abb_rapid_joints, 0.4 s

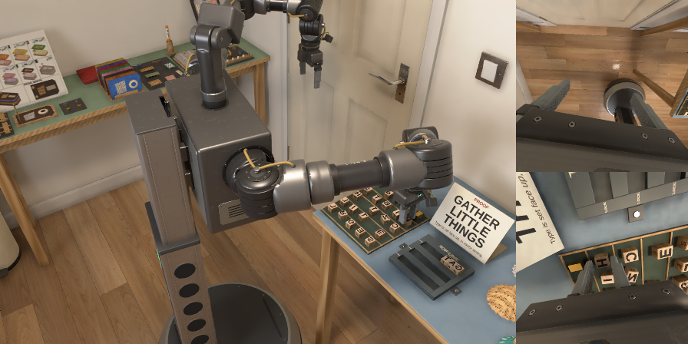R joints 96 19 -117 85 -66 8 56, 570 -182 31, 0 0 -100, -98 -18 0, 31. L joints 124 48 -121 93 -84 21 130, 524 426 225, 0 0 -100, 0 -100 0, 110. Torso joints 679. Base. Camera -189 -1001 1070, 25 73 -63, 93 -36 -4
T_ROB_R: MoveAbsJ [96.3,18.7,-116.6,85.2,-66.0,7.8,56.2], vmax, fine, tool0;
T_ROB_R: g_MoveTo 30.9;
T_ROB_L: MoveAbsJ [123.8,48.2,-121.4,93.4,-83.8,21.5,130.3], vmax, fine, tool0;
T_ROB_L: g_MoveTo 110.0;
Set_torso [679.4];
Set_base [0.0,0.0,0.0];

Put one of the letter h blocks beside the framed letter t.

T_ROB_R: MoveAbsJ [95.8,18.4,-117.6,84.8,-64.7,7.6,56.0], vmax, fine, tool0;
T_ROB_L: MoveAbsJ [124.0,48.1,-121.4,93.3,-83.9,21.6,130.2], vmax, fine, tool0;
Set_torso [678.1];
